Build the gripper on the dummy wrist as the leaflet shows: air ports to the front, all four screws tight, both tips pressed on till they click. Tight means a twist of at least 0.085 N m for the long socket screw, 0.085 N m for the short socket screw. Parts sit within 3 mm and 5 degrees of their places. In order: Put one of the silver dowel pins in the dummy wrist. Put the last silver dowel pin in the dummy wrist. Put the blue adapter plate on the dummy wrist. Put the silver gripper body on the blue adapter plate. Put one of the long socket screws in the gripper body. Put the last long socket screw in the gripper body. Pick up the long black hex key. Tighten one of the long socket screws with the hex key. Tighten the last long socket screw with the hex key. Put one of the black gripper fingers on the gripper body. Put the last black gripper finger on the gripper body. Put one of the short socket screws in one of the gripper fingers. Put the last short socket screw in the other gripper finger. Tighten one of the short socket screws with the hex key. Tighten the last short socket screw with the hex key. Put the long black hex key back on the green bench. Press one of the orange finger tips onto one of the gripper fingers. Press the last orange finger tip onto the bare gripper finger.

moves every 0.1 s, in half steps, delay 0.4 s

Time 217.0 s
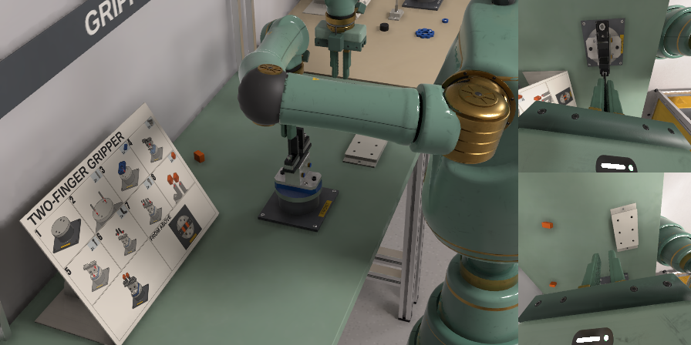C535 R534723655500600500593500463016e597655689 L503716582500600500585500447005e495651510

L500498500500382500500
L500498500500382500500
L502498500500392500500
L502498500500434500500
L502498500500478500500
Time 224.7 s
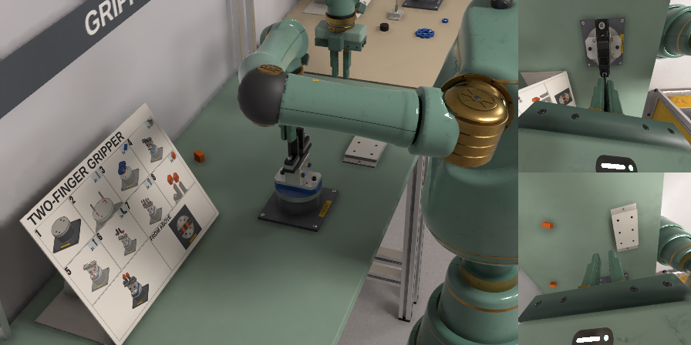C535 R534723655500600500593500463016e598656689 L503718582501600500571499430005e495652510

L500502498502616500500
L500502498500618502500
L500502500500618502500
L500502500500616500500
L500500500500608500500
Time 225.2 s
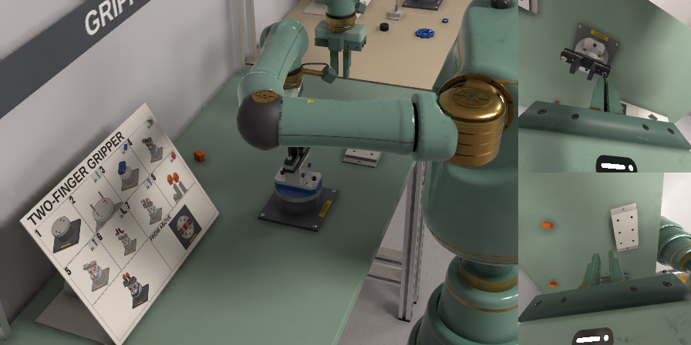C535 R534723655500600500593500463016e598656689 L503717582501600500468500405005e494663509

L500496498500564502500
L500490498500512502500
L500488498500470500500
L502494500500442500500
L502498500500416500500
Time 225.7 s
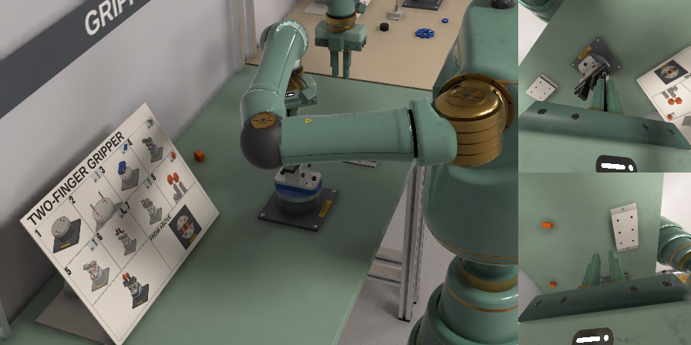C535 R534723655500600500593500463016e598656689 L503718582501600500401501485005e495673510

L502498500500394500500
L500498500500386500500
L500498500500384500500
L502498500500384500500
L502498500500384498500
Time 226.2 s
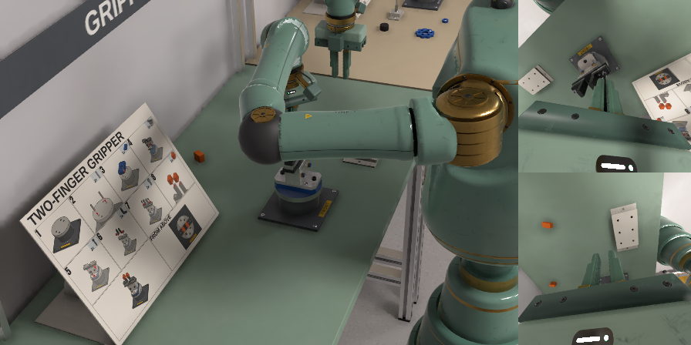C535 R534723655500600500593500463016e598656689 L503716581500600500411500454005e494668510

L502498498502384498500
L500498498500382500500
L500498500500382500500
L502498500500384500500
L502498500500384500500
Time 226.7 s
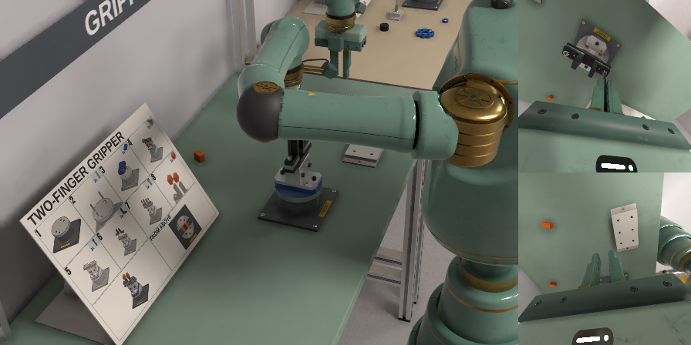C535 R534723655500600500593500463016e598656689 L503716582500600500501500400005e494657510

L502498500500384500500
L502498500500384500500
L502498500500384498500
L502498500500384498500
L500498498500384500500
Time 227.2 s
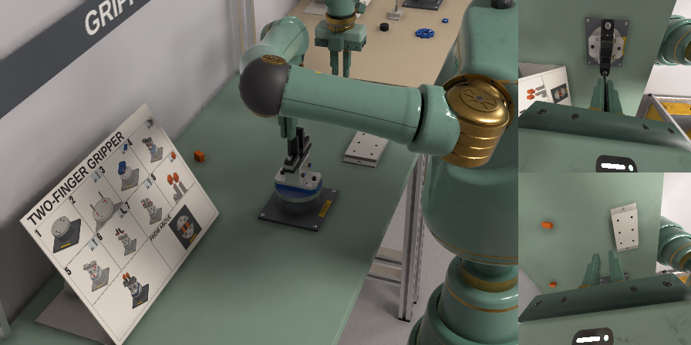C535 R534723655500600500593500463016e598656689 L503716581500600500590500457005e496646511

L500498500500384500500
L502498500500392500500
L502498500500432500500
L502498498500476500500
hold
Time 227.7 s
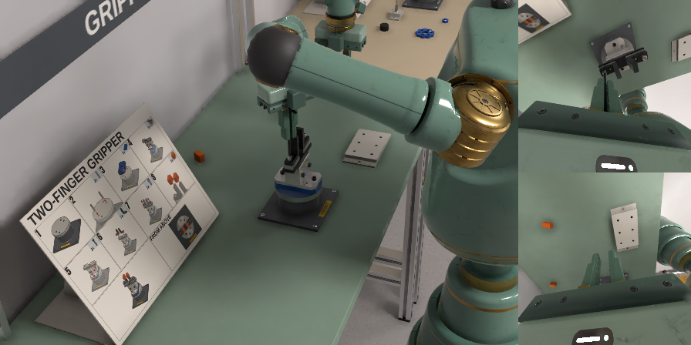C535 R534723655500600500593500463016e598656689 L503716581500600500578500562005e500634514

L500500500
hold
hold
L500504500
L500510500502500500500
